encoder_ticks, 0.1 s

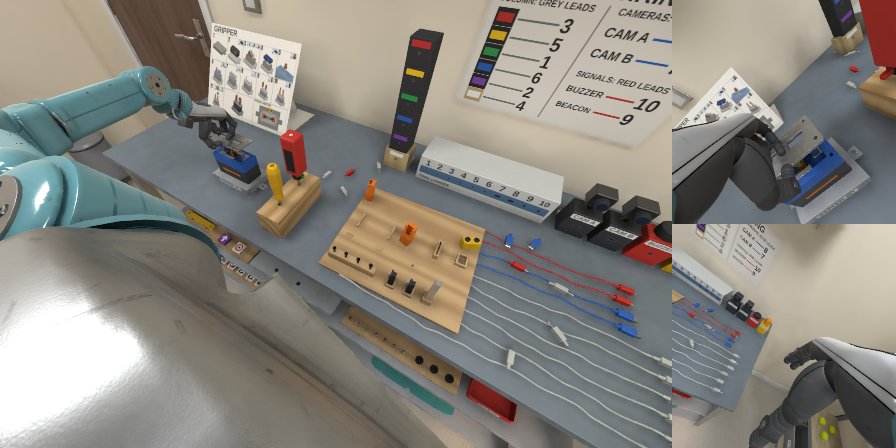R joints 106 93 -63 115 -88 91 -158, 369 -448 405, 0 0 -100, 100 0 0, 96, tips 15 -12 123, 21 106 124, 4 106 125. L joints 119 110 -120 77 97 -45 -22, 314 707 139, 3 0 -100, -97 -25 -3, 8, tips 17 -31 106, 18 -63 108, 6 -44 63. Torso joints 380. Base. Head 45 52. Camera 98 53 569, 43 43 -79, 71 -71 0
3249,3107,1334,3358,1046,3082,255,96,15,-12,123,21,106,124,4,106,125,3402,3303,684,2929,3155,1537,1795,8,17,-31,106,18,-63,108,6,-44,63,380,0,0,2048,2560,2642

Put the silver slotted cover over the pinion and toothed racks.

3249,3108,1334,3358,1046,3081,254,96,15,-12,123,21,106,124,4,106,125,3413,3298,650,2910,3186,1556,1753,0,19,-39,102,20,-54,104,6,-44,63,380,0,0,2048,2560,2642
